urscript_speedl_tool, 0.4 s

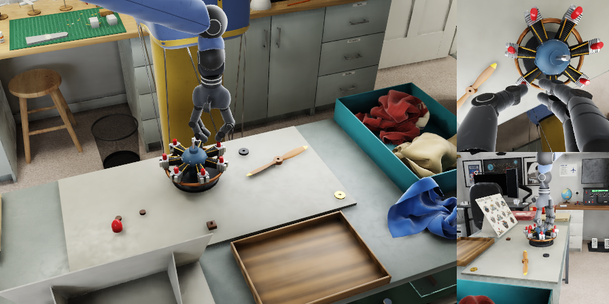R -62 879 1198, -3 100 -3, -98 -2 21, 18, tips 0 -21 176, 15 20 178, -15 19 178. Base. Camera 1014, -1 62 78, 100 1 0

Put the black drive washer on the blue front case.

speedl(in_tool([-0.001, 0.003, -0.041, 0.00, 0.00, 0.00]), a=5)
rq_move(224)
set_thumb([0.000, 0.000, 0.000])
set_index([0.000, 0.000, 0.000])
set_middle([0.000, 0.000, 0.000])
set_base([0.000, 0.000, 0.000])
